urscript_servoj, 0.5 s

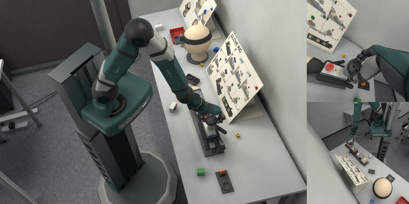R joints -35 27 136 -19 1, 410 265 207, -2 0 -100, 83 56 -1, 48, tips 15 15 124, 23 78 125, 7 78 125. Torso joints 758. Base. Camera 834 -439 1383, -47 42 -78, 77 63 -13
servoj([-0.6118, 0.4776, 2.3714, -0.3395, 0.0245])
rq_move(127)
set_thumb([0.015, 0.015, 0.124])
set_index([0.023, 0.078, 0.125])
set_middle([0.007, 0.078, 0.125])
set_torso([0.758])
set_base([0.000, 0.000, 0.0000])

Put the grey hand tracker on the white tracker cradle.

servoj([-0.6106, 0.4913, 2.3696, -0.3524, 0.0231])
rq_move(166)
set_thumb([0.017, 0.042, 0.119])
set_index([0.021, 0.063, 0.123])
set_middle([0.007, 0.065, 0.122])
set_base([0.000, 0.000, -0.0001])
